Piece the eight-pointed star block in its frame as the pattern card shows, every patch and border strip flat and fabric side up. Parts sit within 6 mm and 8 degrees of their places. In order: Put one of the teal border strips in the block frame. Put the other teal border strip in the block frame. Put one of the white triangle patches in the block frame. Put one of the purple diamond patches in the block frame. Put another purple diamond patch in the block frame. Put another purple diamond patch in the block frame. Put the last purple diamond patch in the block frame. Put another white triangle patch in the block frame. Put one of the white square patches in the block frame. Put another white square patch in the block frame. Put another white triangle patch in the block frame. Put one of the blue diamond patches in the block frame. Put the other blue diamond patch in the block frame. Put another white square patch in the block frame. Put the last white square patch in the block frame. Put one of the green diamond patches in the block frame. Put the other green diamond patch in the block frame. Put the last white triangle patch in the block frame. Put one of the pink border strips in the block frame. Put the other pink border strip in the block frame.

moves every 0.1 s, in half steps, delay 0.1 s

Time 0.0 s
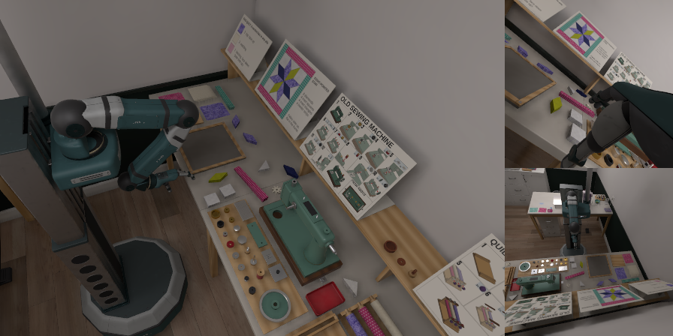C549 R443780468541588523581453534096t515488623i521606624m504606625e456684469

hold
Rm500498500
Ri498500500m500481499
Ri496500500m500456485
Ri495500500m501446462
Rm502460457
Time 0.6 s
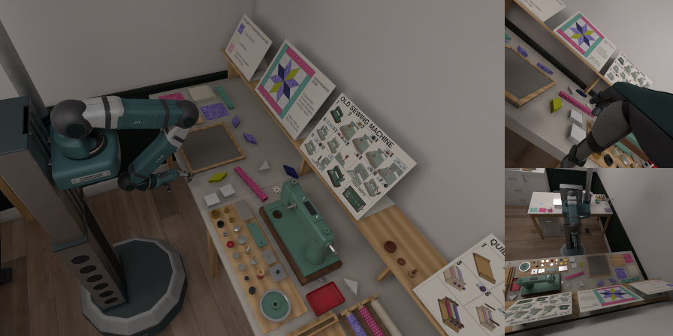C549 R443780468541588523581453534080t515488623i517606624m504560608e456684469

Ri498500500m502483470
Rm501496488
Rm500499494
Rm500500495
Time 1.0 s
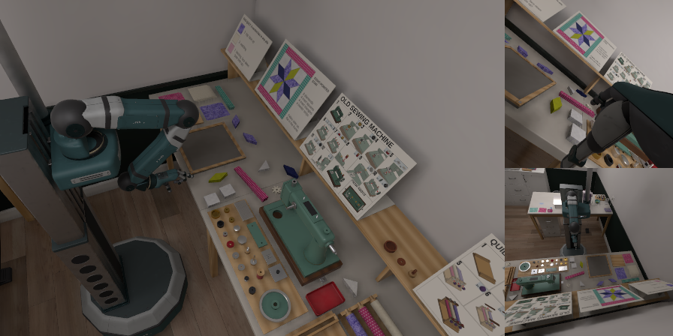C549 R443780468541588523581453534071t515488623i516605624m506543578e456684469

B500500498
B500500494
B500500487
B500500480
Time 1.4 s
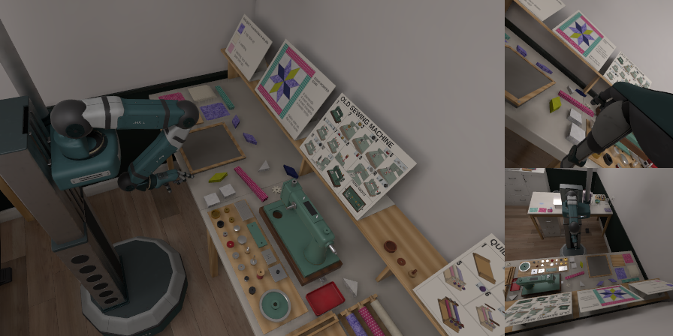C549 R444780467542588523582453532072t515488623i516605624m506544574e457684468

B500500474
B500500468
B500500462
B500500456
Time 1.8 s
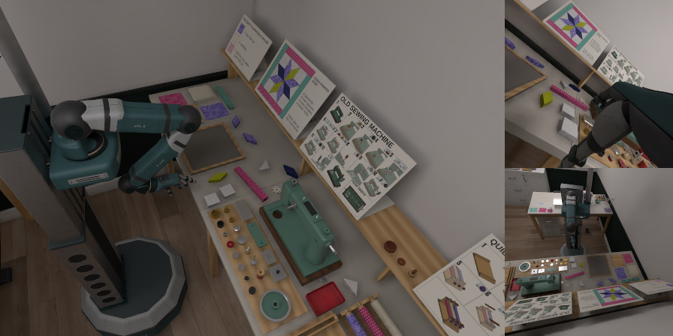C549 R447780460544588519585453525072t515488623i516605624m506544574e460684460

R501500497 B500500450
B500500444
B500500440
B500500436
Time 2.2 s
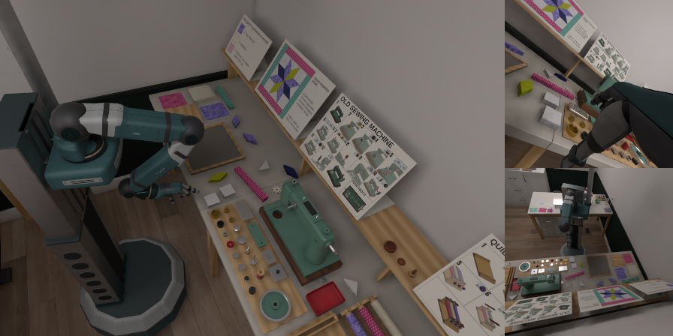C549 R451780447546588512587453511072t515488623i516605624m506544574e464684444

B500500431
B500500426
B500500423
B500500420
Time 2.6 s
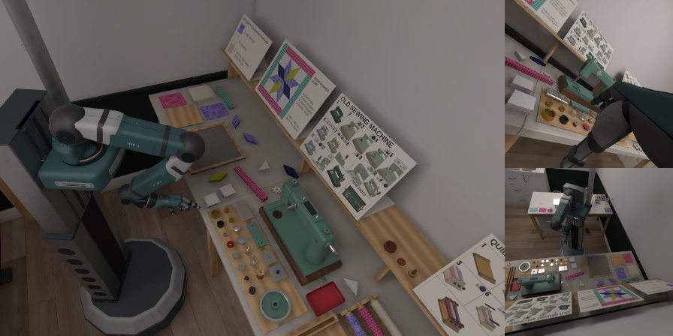C549 R453780429547588502588453493072t515488623i516606624m506544574e465684424

B500500417
B500500415
B500500413
B500500412
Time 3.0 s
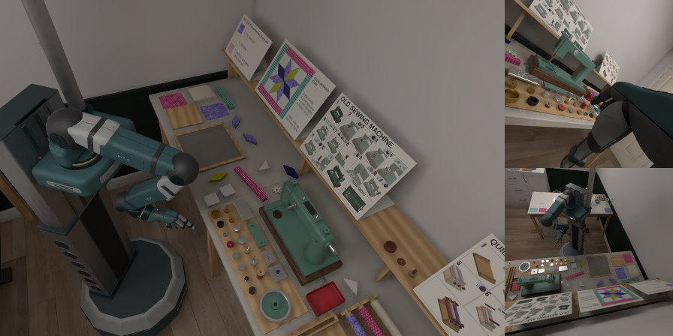C549 R451780408547588490583453472072t515488623i516606624m506544574e461684400

R499500498500500500500 B500500411
B500500411
B500500411
B500500411
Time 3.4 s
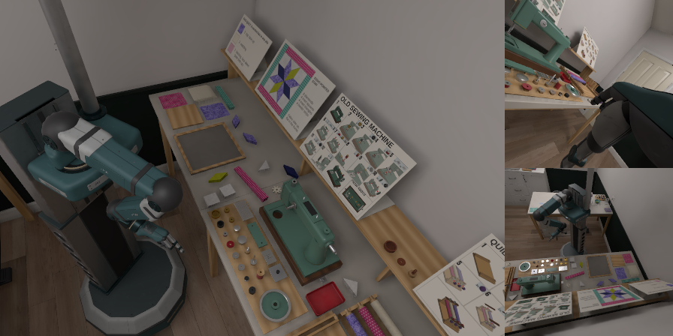C549 R443780387542588478573453451072t515488623i516606624m506544574e451684377

B500500413
B500500414
B500500416
B500500419
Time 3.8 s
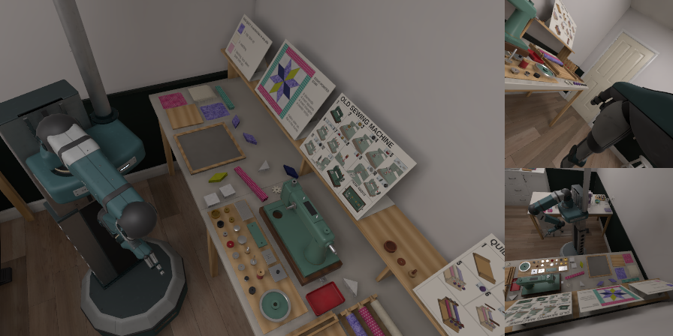C549 R430780369536588469559453434072t515488623i516606624m506544574e436684358

B500500422
R500500500 B500500426
B500500429
B500500434
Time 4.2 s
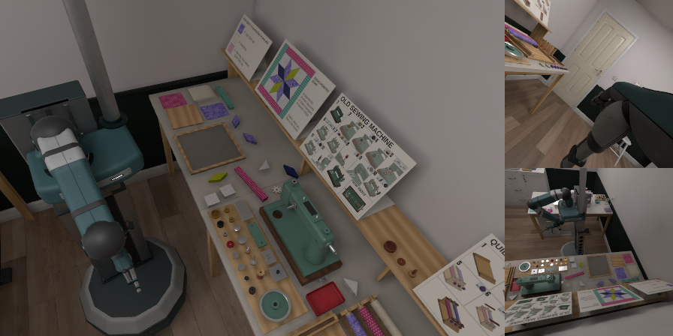C549 R416780357528588462543453423072t515488623i516606624m506544574e419684345

B500500439
B500500443
B500500448
B500500454
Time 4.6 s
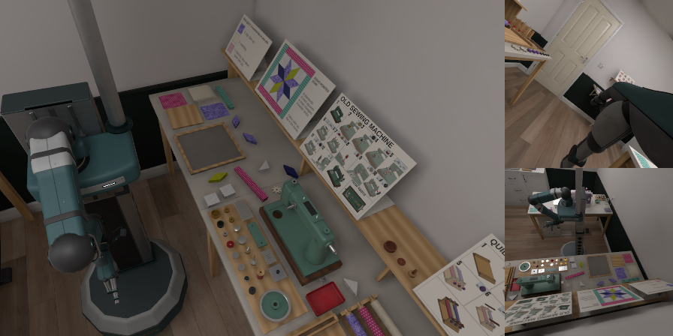C549 R403780350521588458530453417072t515488623i516606624m506544574e404684337

B500500460
B500500466
R501500502 B500500472
B500500479
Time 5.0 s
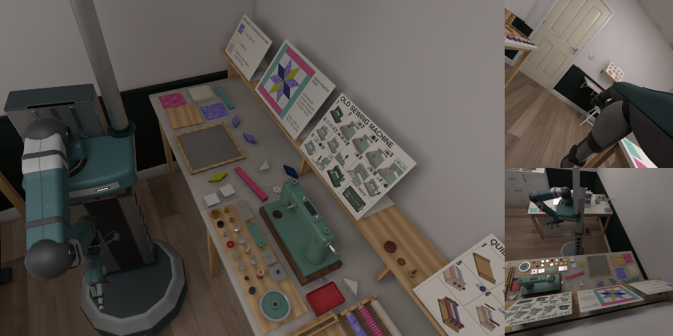C549 R395780347517588456521453414072t515488623i516606624m506544574e395684334

B500500486
R502498499 B500500492
B498500497
R500500500 B493500500
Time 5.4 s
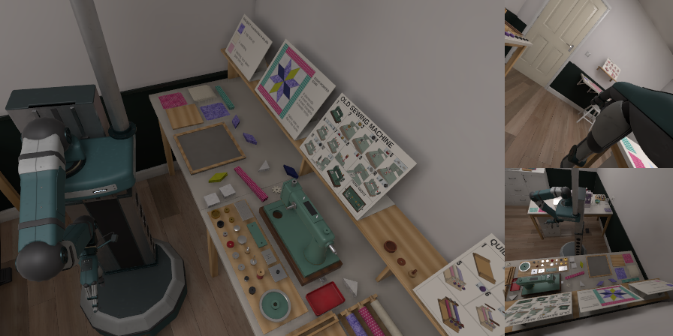C549 R393780346516588455519453414072t515488623i516606624m506544574e392683333

B485500501
B476500501
B466500501
B458500501
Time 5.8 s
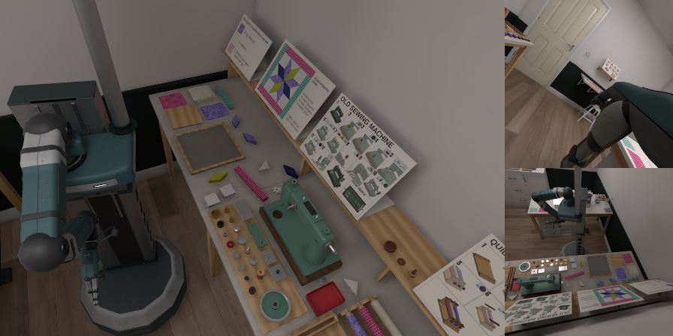C549 R391780355516588455519453414072t515488623i516606624m506544574e390684342

B451500501
B445500501
B439500501
B434500501
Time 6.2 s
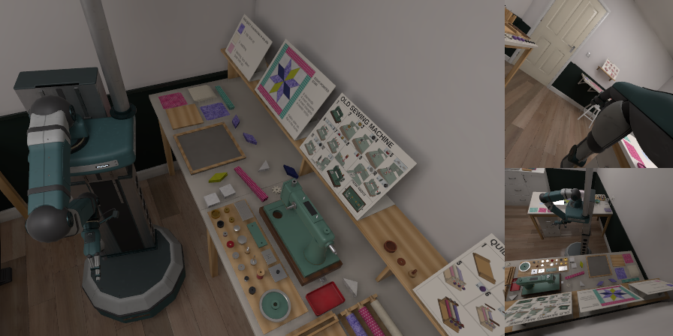C549 R386780377516588455519453414072t515488623i516606624m506544574e385684364

B431500501
B429500502
B427500502
B427500502
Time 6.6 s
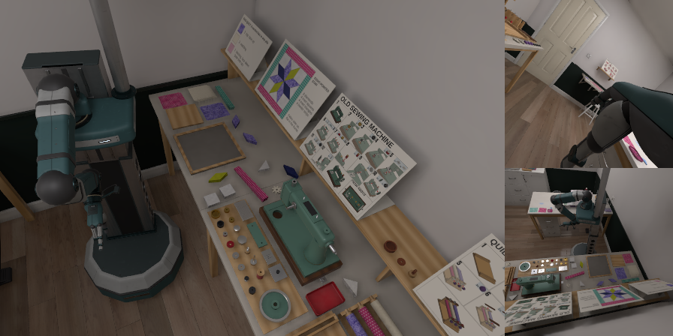C549 R380780406516588455519453414072t515488623i516606624m506544574e379684393

B427500501
B429500501
B432500501
B437500501
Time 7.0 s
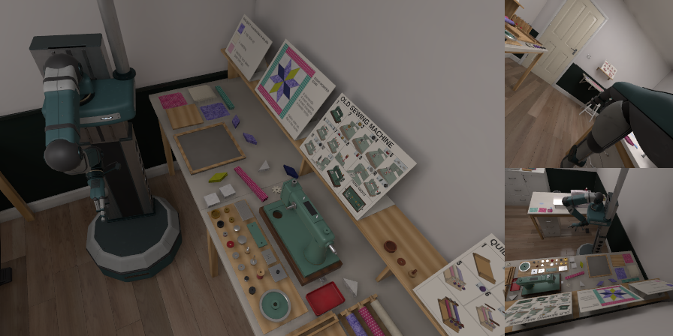C549 R373780435516588455520453414072t515488623i516606624m506544574e372684422

B442500501
B448500501
B455500501
B462500501
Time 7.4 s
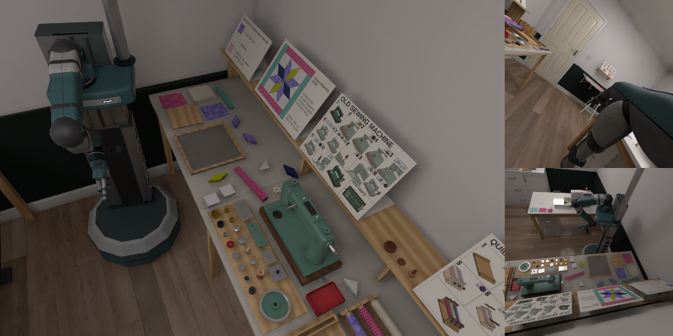C549 R368780457516588455520453414072t515488623i516606624m506544574e368684444

B471500501
B480500500
B488500500
B496500501
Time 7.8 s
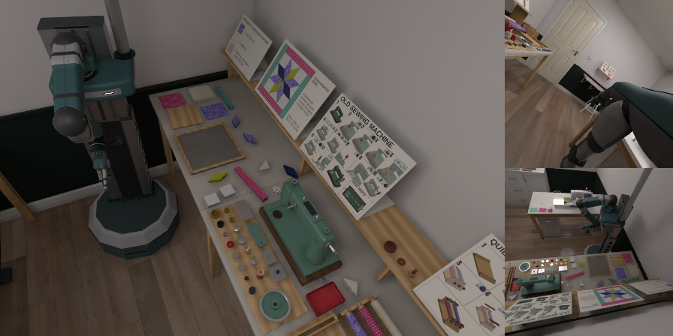C549 R366780466516588455520453414072t515488623i516606624m506544574e365684453

B500500505
B501500511
B500500518
B500500524
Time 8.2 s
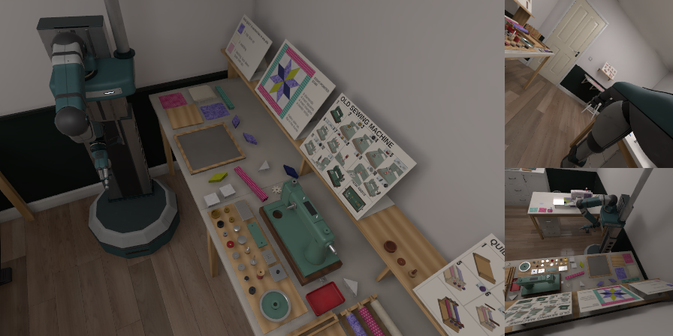C549 R368780466518588456522453415072t515488623i516606624m506544574e368684454

B500500531
R502500499 B500500537
B500500543
R501500502500500500500 B500500548
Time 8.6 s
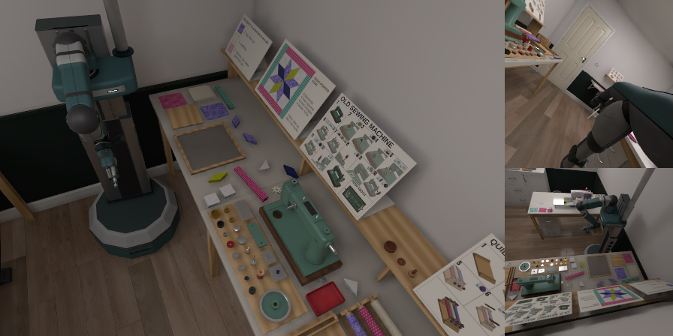C549 R377780470522588458531453418072t515488623i516606624m506544574e378683457

B500500554
B500500559
B500500564
B500500568
